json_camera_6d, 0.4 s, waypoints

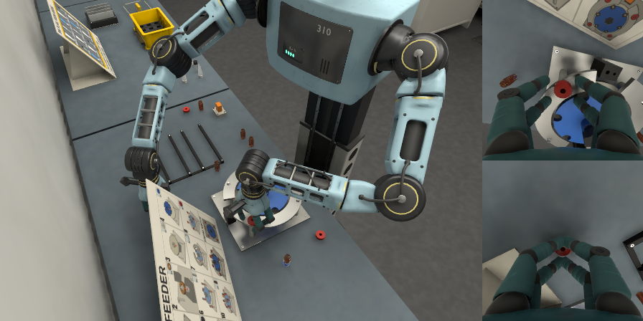R -255 144 1039, 2 66 75, 17 -74 64, 0, tips 19 -2 130, 19 6 130, -19 3 130, -19 -5 130. L 34 162 927, 3 66 75, -64 -57 52, 35, tips 18 25 131, 19 -26 131, -19 -26 131, -19 25 131. Base. Camera 1753, -2 -65 -76
{"right": {"position": [-0.255, 0.144, 1.039], "rotation": [-0.984, -0.116, 0.133, 0.174, -0.744, 0.645], "gripper": 0.000, "thumb": [0.019, -0.002, 0.130], "index": [0.019, 0.006, 0.130], "middle": [-0.019, 0.003, 0.130], "ring": [-0.019, -0.005, 0.130]}, "left": {"position": [0.034, 0.162, 0.927], "rotation": [-0.769, 0.495, -0.403, -0.638, -0.570, 0.517], "gripper": 0.035, "thumb": [0.018, 0.025, 0.131], "index": [0.019, -0.026, 0.131], "middle": [-0.019, -0.026, 0.131], "ring": [-0.019, 0.025, 0.131]}, "base": [0.000, 0.000, 0.000]}

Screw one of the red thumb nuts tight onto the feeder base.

{"right": {"position": [-0.254, 0.144, 1.038], "rotation": [-0.984, -0.116, 0.132, 0.174, -0.744, 0.645], "gripper": 0.000, "thumb": [0.018, 0.003, 0.127], "index": [0.019, -0.005, 0.125], "middle": [-0.019, -0.006, 0.125], "ring": [-0.019, 0.006, 0.124]}, "left": {"position": [0.033, 0.162, 0.927], "rotation": [-0.770, 0.495, -0.403, -0.638, -0.570, 0.517], "gripper": 0.022, "thumb": [0.018, 0.018, 0.131], "index": [0.019, -0.019, 0.131], "middle": [-0.019, -0.017, 0.131], "ring": [-0.019, 0.017, 0.131]}, "base": [0.000, 0.000, 0.000]}
